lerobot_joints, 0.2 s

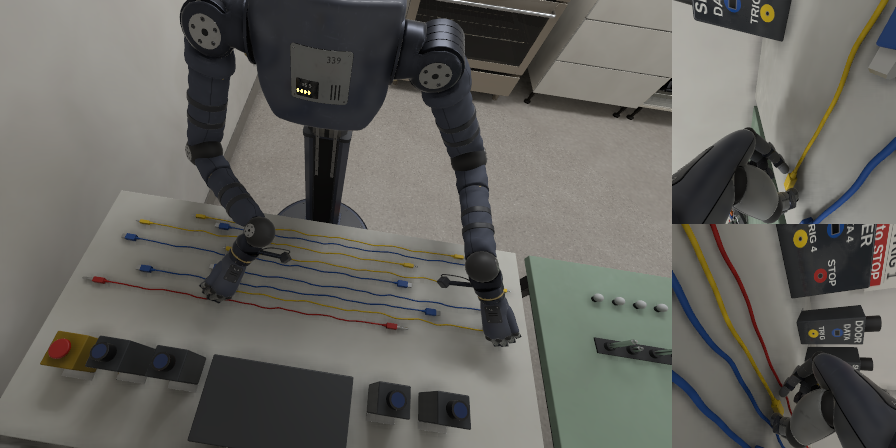R joints 12 17 -44 100 -32 -90 28, 476 -209 13, 0 -64 -76, 100 0 0, 11, tips 13 29 124, 15 65 125, 6 44 74, -10 40 66, -21 39 60. L joints -6 34 5 93 -5 -51 -1, 472 547 13, 0 65 -76, -100 0 0, 10, tips 14 -29 124, 15 -65 126, 6 -44 74, -10 -40 66, -21 -39 60. Torso joints 817. Base. Camera 698 86 850, -49 -1 -87, -14 99 7
{"right_j1.pos": 11.7, "right_j2.pos": 17.3, "right_j3.pos": -43.9, "right_j4.pos": 99.9, "right_j5.pos": -31.5, "right_j6.pos": -90.3, "right_j7.pos": 28.0, "right_grip.pos": 11, "right_thumb_x.pos": 12.8, "right_thumb_y.pos": 28.9, "right_thumb_z.pos": 123.9, "right_index_x.pos": 15.1, "right_index_y.pos": 65.5, "right_index_z.pos": 125.2, "right_middle_x.pos": 6.3, "right_middle_y.pos": 43.7, "right_middle_z.pos": 74.3, "right_ring_x.pos": -10.1, "right_ring_y.pos": 40.2, "right_ring_z.pos": 65.9, "right_little_x.pos": -21.4, "right_little_y.pos": 39.0, "right_little_z.pos": 59.5, "left_j1.pos": -6.2, "left_j2.pos": 34.0, "left_j3.pos": 4.5, "left_j4.pos": 93.1, "left_j5.pos": -5.4, "left_j6.pos": -51.0, "left_j7.pos": -1.0, "left_grip.pos": 11, "left_thumb_x.pos": 14.5, "left_thumb_y.pos": -29.2, "left_thumb_z.pos": 124.2, "left_index_x.pos": 14.9, "left_index_y.pos": -64.8, "left_index_z.pos": 125.5, "left_middle_x.pos": 6.3, "left_middle_y.pos": -43.7, "left_middle_z.pos": 74.0, "left_ring_x.pos": -9.9, "left_ring_y.pos": -40.5, "left_ring_z.pos": 66.2, "left_little_x.pos": -21.1, "left_little_y.pos": -39.0, "left_little_z.pos": 59.7, "t1.pos": 816.5, "forward.pos": 0.0, "left.pos": 0.0, "turn_left.pos": 0.0}

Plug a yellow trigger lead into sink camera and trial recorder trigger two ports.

{"right_j1.pos": 11.6, "right_j2.pos": 17.4, "right_j3.pos": -43.9, "right_j4.pos": 99.6, "right_j5.pos": -31.3, "right_j6.pos": -90.0, "right_j7.pos": 28.1, "right_grip.pos": 10, "right_thumb_x.pos": 15.9, "right_thumb_y.pos": 30.7, "right_thumb_z.pos": 123.9, "right_index_x.pos": 15.2, "right_index_y.pos": 63.8, "right_index_z.pos": 125.2, "right_middle_x.pos": 6.2, "right_middle_y.pos": 43.6, "right_middle_z.pos": 74.0, "right_ring_x.pos": -10.1, "right_ring_y.pos": 40.2, "right_ring_z.pos": 65.9, "right_little_x.pos": -21.1, "right_little_y.pos": 39.0, "right_little_z.pos": 59.6, "left_j1.pos": -6.0, "left_j2.pos": 34.0, "left_j3.pos": 4.4, "left_j4.pos": 92.7, "left_j5.pos": -5.1, "left_j6.pos": -51.0, "left_j7.pos": -1.1, "left_grip.pos": 9, "left_thumb_x.pos": 15.4, "left_thumb_y.pos": -31.1, "left_thumb_z.pos": 124.2, "left_index_x.pos": 15.3, "left_index_y.pos": -61.9, "left_index_z.pos": 125.4, "left_middle_x.pos": 6.3, "left_middle_y.pos": -43.6, "left_middle_z.pos": 74.0, "left_ring_x.pos": -10.0, "left_ring_y.pos": -40.5, "left_ring_z.pos": 66.3, "left_little_x.pos": -21.5, "left_little_y.pos": -39.1, "left_little_z.pos": 59.2, "t1.pos": 815.9, "forward.pos": 0.0, "left.pos": 0.0, "turn_left.pos": 0.0}
